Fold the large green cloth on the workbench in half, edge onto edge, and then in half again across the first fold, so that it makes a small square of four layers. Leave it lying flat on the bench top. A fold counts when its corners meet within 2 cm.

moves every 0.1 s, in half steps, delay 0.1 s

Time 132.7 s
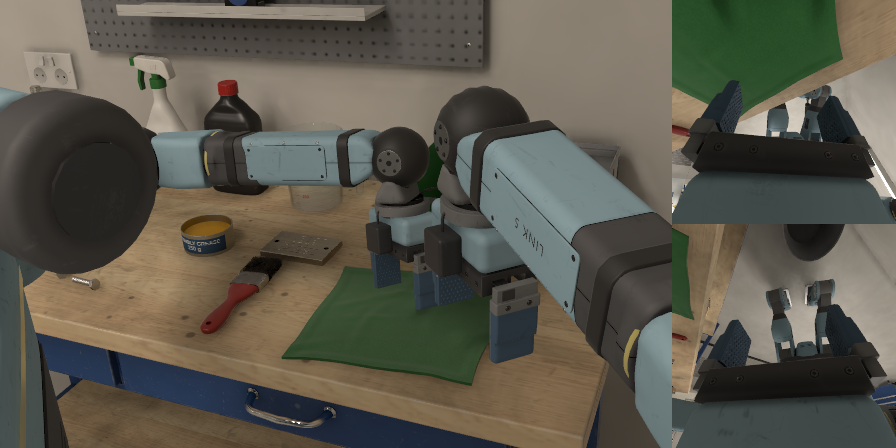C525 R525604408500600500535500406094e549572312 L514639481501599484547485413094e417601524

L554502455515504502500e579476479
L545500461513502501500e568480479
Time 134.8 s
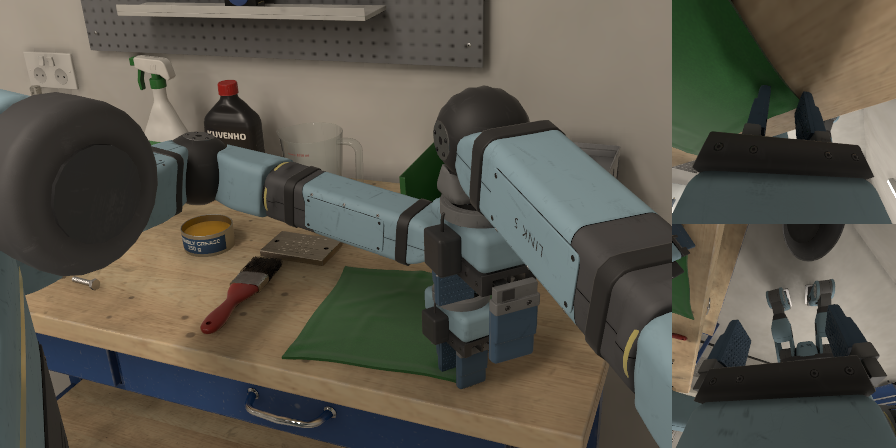C525 R525603408500600500535500406094e549572312 L528659467500600500543500410033e442602516

hold
L497508505499500502490
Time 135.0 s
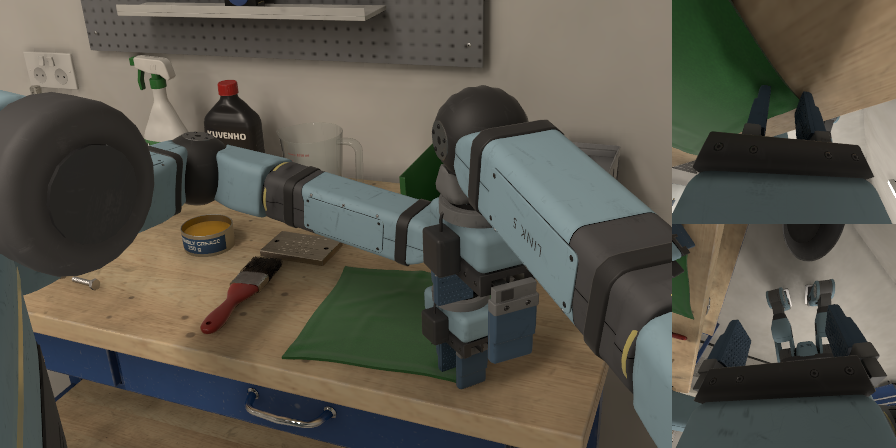C525 R525603408500600500535500406094e549572312 L528659467500600501543500410033e442602516

L494506510500500500490e494496503
L495504513498500499490e490492506
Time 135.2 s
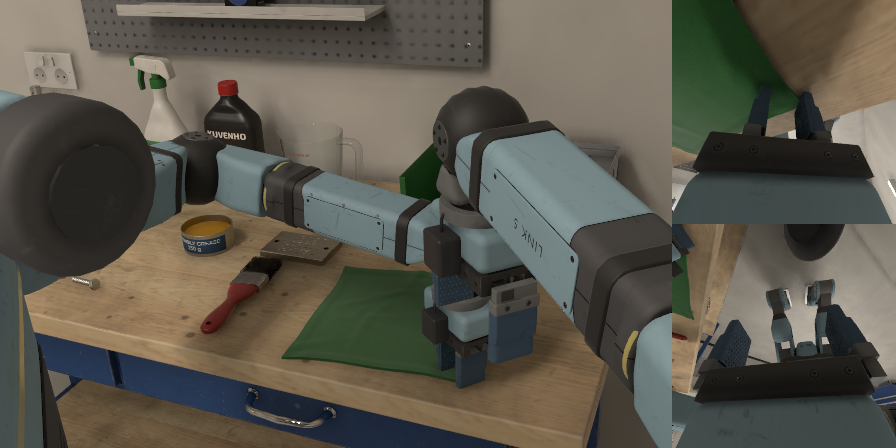C525 R525603408500600500535500406094e549572312 L527659467500600501543501410032e442602516

L493504512497500501490
L493506512499500502490
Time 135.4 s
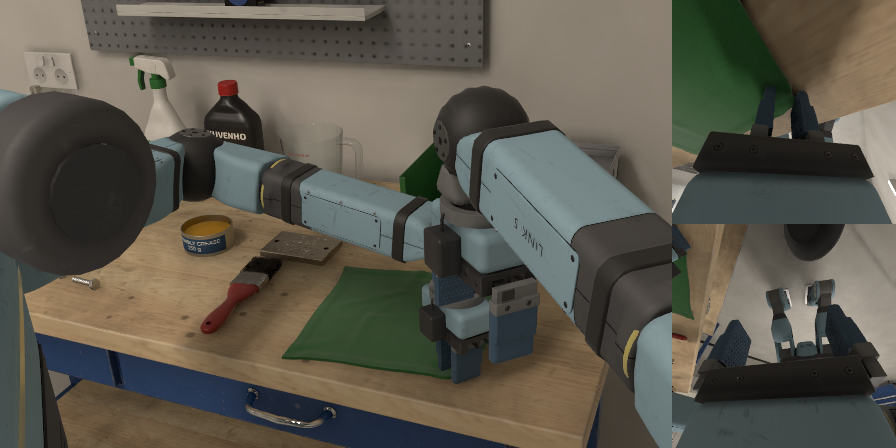C525 R525603408500600500535500406094e549572312 L527659468500600500543500410014e441601517

L496506511500500500493
L496504507500500500494
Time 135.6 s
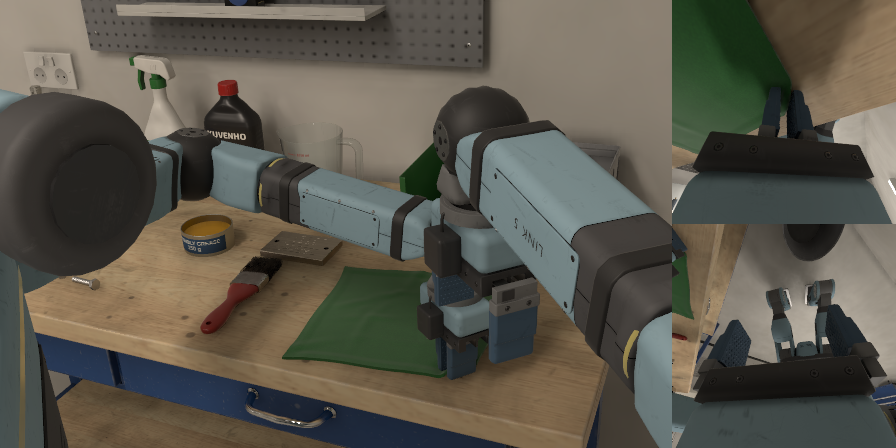C525 R525603408500600500535500406094e549572312 L526659469500600500543500410006e440601517

L498502503
L497490501
